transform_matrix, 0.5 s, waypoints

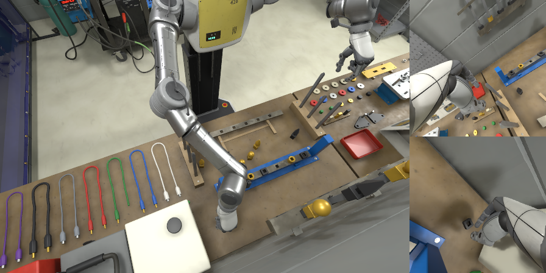R 805 -297 871, -34 -23 -91, 94 -8 -33, 5, tips 16 36 134, 17 65 135, 7 47 80, -11 44 71. L 540 331 1147, 0 0 -100, -100 0 0, 22, tips 14 -24 134, 16 -78 135, 7 -47 80, -11 -44 71. Base. Camera 879 -390 1727, -44 18 -88, 38 92 0
right matrix: 0.002 0.941 -0.338 0.805 0.970 -0.084 -0.228 -0.297 -0.243 -0.327 -0.913 0.871; gripper: 0.005; thumb: 0.016 0.036 0.134; index: 0.017 0.065 0.135; middle: 0.007 0.047 0.080; ring: -0.011 0.044 0.071
left matrix: -0.003 -1.000 0.001 0.540 -1.000 0.003 -0.003 0.331 0.003 -0.001 -1.000 1.147; gripper: 0.022; thumb: 0.014 -0.024 0.134; index: 0.016 -0.078 0.135; middle: 0.007 -0.047 0.080; ring: -0.011 -0.044 0.071
base: 0.000 0.000 0.000

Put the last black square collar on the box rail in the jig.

right matrix: 0.003 0.943 -0.332 0.811 0.969 -0.086 -0.234 -0.292 -0.249 -0.321 -0.914 0.862; gripper: 0.004; thumb: 0.016 0.035 0.134; index: 0.016 0.066 0.135; middle: 0.006 0.047 0.080; ring: -0.010 0.044 0.071
left matrix: -0.002 -1.000 0.000 0.540 -1.000 0.002 0.005 0.331 -0.005 0.000 -1.000 1.147; gripper: 0.021; thumb: 0.015 -0.024 0.134; index: 0.016 -0.077 0.135; ring: -0.011 -0.043 0.070
base: 0.000 0.001 0.000
